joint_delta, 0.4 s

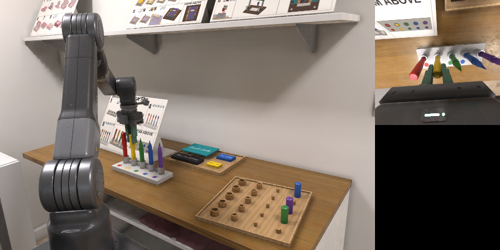R joints -43 45 71 0 65 42, 523 340 136, 0 0 -100, 1 -100 0, 20. Torso joints 480. Base. Camera -267 -615 529, 74 61 -27, 63 -78 -4

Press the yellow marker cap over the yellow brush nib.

R500495496500508500480 B500500500
